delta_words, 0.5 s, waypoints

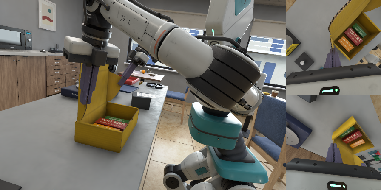R -85 147 726, -45 87 -21, 41 -1 -91, 2. L -148 152 440, -16 97 18, 74 0 67, 2. Base. Camera 319, 4 25 97, 99 -14 0

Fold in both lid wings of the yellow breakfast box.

R right 12 down 6 near 35 cw 33 tipleft 4 close 2 L right 23 down 5 away 27 tipaway 2 ccw 34 tipleft 4 close 2
